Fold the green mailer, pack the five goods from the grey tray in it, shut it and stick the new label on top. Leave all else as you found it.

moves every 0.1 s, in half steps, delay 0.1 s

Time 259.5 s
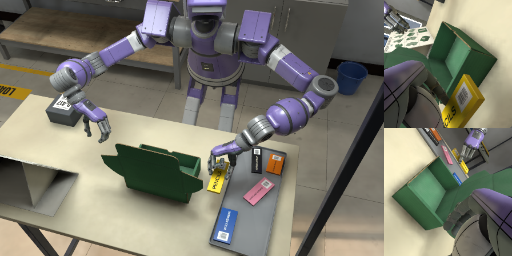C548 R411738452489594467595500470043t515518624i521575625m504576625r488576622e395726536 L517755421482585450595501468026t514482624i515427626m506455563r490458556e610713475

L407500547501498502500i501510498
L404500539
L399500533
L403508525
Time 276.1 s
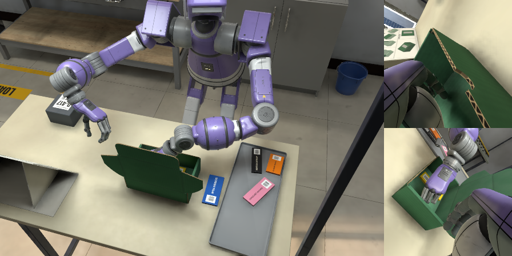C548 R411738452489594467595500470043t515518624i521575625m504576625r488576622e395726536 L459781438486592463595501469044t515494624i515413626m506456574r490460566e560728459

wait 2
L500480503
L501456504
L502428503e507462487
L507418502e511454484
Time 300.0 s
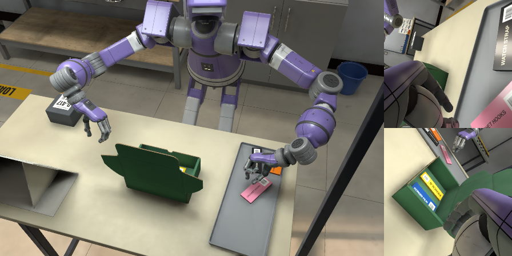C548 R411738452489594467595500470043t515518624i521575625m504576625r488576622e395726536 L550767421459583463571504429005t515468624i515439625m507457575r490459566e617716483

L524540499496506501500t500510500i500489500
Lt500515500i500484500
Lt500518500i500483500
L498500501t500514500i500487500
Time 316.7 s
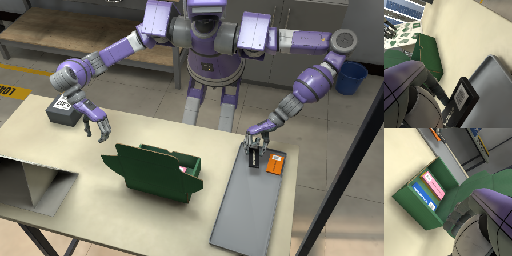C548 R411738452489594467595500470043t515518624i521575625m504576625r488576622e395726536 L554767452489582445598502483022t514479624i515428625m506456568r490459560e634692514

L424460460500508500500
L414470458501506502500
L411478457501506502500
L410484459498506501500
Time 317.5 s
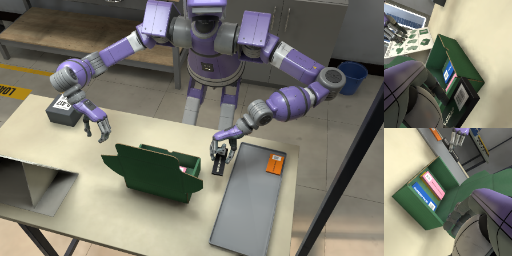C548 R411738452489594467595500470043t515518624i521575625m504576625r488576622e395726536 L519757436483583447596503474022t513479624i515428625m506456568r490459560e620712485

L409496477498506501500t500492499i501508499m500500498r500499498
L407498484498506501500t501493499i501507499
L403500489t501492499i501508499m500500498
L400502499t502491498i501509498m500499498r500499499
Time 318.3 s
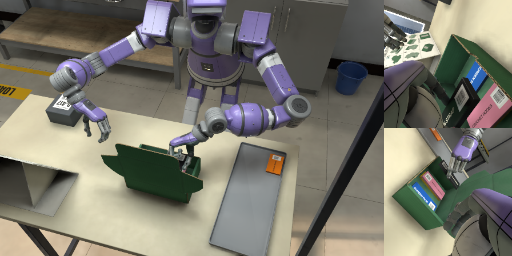C548 R411738452489594467595500470043t515518624i521575625m504576625r488576622e395726536 L482760433480583448595503468022t513478624i516428625m506455564r490457556e587724463

L490550500
L498528501t501492499i500507499
Lt501495499i500504499m500500501r500501501
L500500500i500503500m500501503r500501502
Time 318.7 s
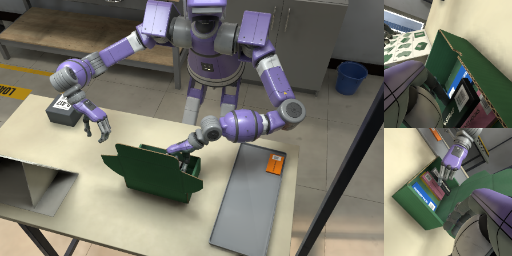C548 R411738452489594467595500470043t515518624i521575625m504576625r488576622e395726536 L479769433480583448595503468022t513479624i515428625m506455563r490457556e583729464

Lr500501503
Lm500501503r500501503
L502508499
L502518499
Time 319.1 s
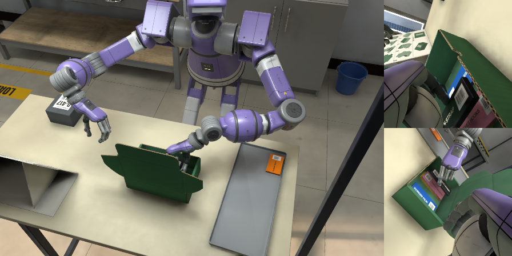C548 R411738452489594467595500470043t515518624i521575625m504576625r488576622e395726536 L479769433480583448595503468021t513478624i515427626m506456567r490459559e583729464

L500528500
L499532498
L499528498
L500520500
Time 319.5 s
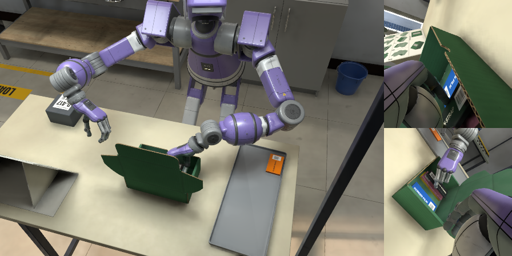C548 R411738452489594467595500470043t515518624i521575625m504576625r488576622e395726536 L479774432480583448595503468021t513478624i515427626m506456567r490459560e583731465

L500512500
L500508500
L500504500
hold
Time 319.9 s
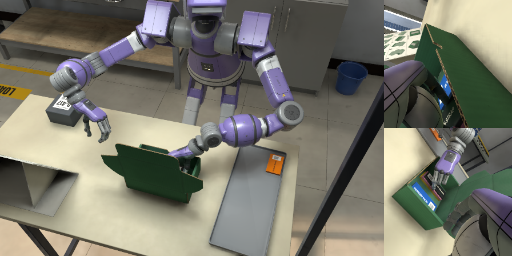C548 R411738452489594467595500470043t515518624i521575625m504576625r488576622e395726536 L479777432480583448595503468021t513478624i515427626m506456567r490459560e583732465

hold
Lt500497500m500500501
Lt500499500i500501500m500500501
Lt500501500i500499500m500500499
Lt500501500i500498500m500500499
Lt500502500i500498500
Lt500502500i500497500
Lt500506500i500495500m500500501r500500501
Lt501507500i500494500m500500504r500501503
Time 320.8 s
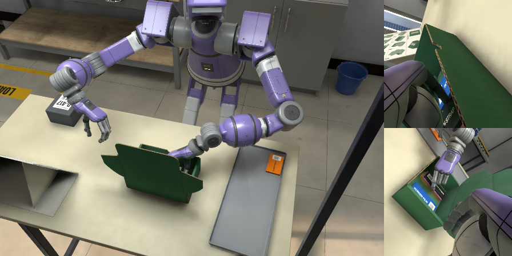C548 R411738452489594467595500470043t515518624i521575625m504576625r488576622e395726536 L479777432480583448595503468026t513481624i515423626m506456567r490459560e583733465

Lt502506500i500496500m500500505r500501504
Lm500500505r500501504
Lr500500503
Lm500500502
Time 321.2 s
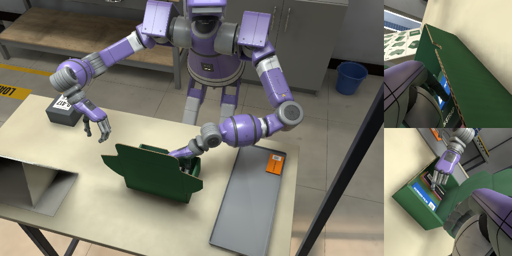C548 R411738452489594467595500470043t515518624i521575625m504576625r488576622e395726536 L479777432480583448595503468035t515488624i515419626m506457573r490460565e583733465

Lr500500501
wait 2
L501478502
L502452503
L506424505
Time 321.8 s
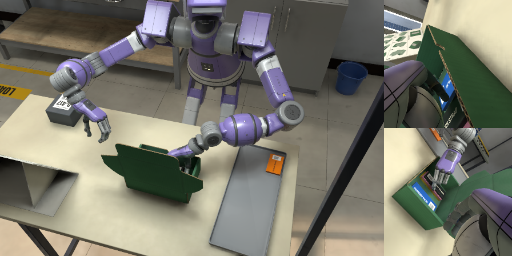C548 R411738452489594467595500470043t515518624i521575625m504576625r488576622e395726536 L480772433480583448595503468035t515488624i515419626m506457574r490460566e584731464

L518412507
L543418507
L571440503
L592468502500502500500e584460531
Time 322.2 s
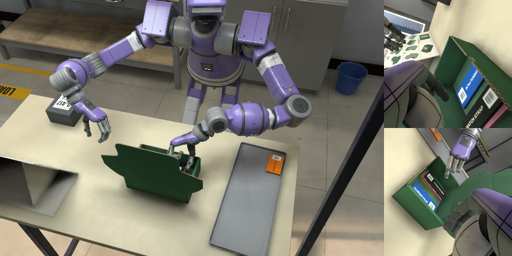C548 R411738452489594467595500470043t515518624i521575625m504576625r488576622e395726536 L486758434480583447595503468035t515488624i515419626m506457574r490460566e588725464

L601490500e591464546
L606504504e591468556
L607510508500502500500
L607514514
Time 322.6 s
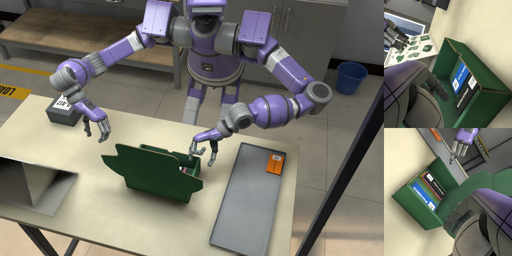C548 R411739452489594467595500470043t515518624i521575625m504576625r488576622e395726536 L509756435479582447594503467035t515488624i515419626m506457574r490460566e611716476

L602508514
L602512517502502499500
L600514521
L601514523
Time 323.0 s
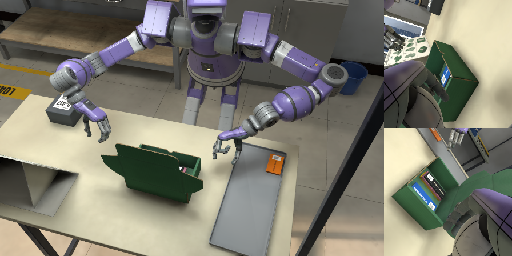C548 R411738452489594467595500470043t515518624i521575625m504576625r488576622e395726536 L530758439478583448594503466035t515488624i515419626m506457574r490460566e625708491

L600514524500502500500
L600516524
L600520524499502498500
L601524526
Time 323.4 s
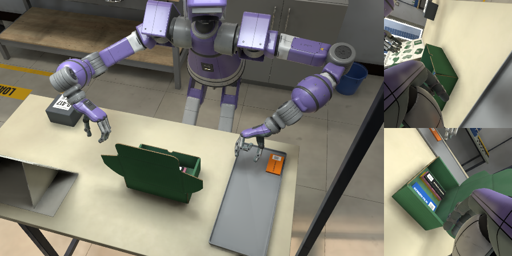C548 R411738452489594467595500470043t515518624i521575625m504576625r488576622e395726536 L551761444478582448594503465035t515488624i515419626m506457574r490460566e632697507

L595530525500504500500t500503500i500497500
L587544524
L576558522
L555558518t500504500i500496500
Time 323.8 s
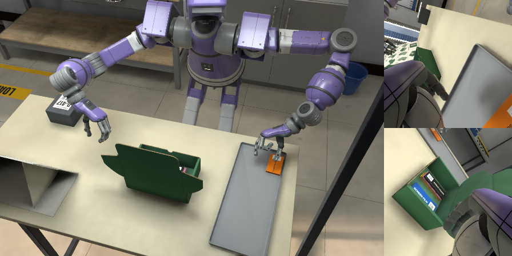C548 R411738452489594467595500470043t515518624i521575625m504576625r488576622e395726536 L568768448477582448593503464039t515490624i515416626m506457574r490460566e634691515

L529544511
L511526504
hold
hold
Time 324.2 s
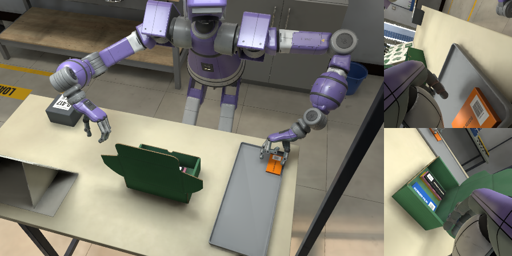C548 R411738452489594467595500470043t515518624i521575625m504576625r488576622e395726536 L573776450477582448593503463044t515493624i515413626m506457574r490460566e634693516

hold
L502506503
L505514506
L504516505
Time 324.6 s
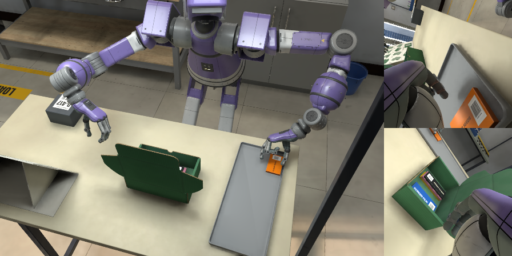C548 R411738452489594467595500470043t515518624i521575625m504576625r488576622e395726536 L574778451477582448593503463044t515493624i515413626m506457574r490460566e634693516

L502512503
L501508502
L498506501
L496504501t501501500
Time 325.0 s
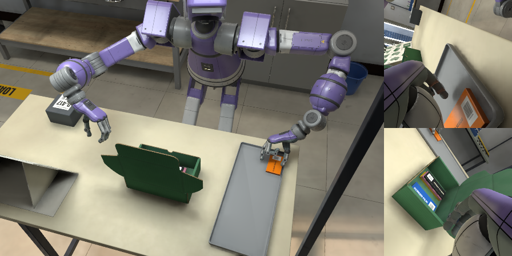C548 R411738452489594467595500470043t515518624i521575625m504576625r488576622e395726536 L574779451477582448593503463043t514493624i515413626m506457574r490460566e634693515

L492504503
L489502506
L486500505
L486500505
